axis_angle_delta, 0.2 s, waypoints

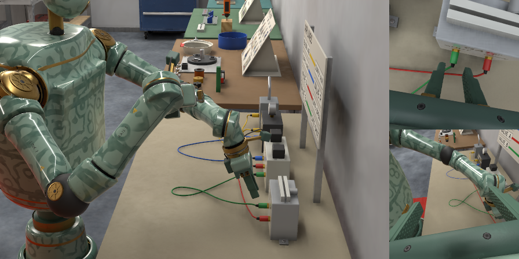R 430 -128 390, -14 91 -40, 97 21 13, 110. L 600 35 92, 38 7 -92, 20 -98 1, 30. Base. Camera 819 -1400 851, -24 90 -37, 97 26 0

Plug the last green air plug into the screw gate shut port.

right position: 0.0 0.0 0.0; rotation: -0.60 -0.77 -0.22 0.1
left position: -3.8 -0.7 2.8; rotation: 0.53 0.83 0.18 0.3
base: 0.0 0.0 0.0
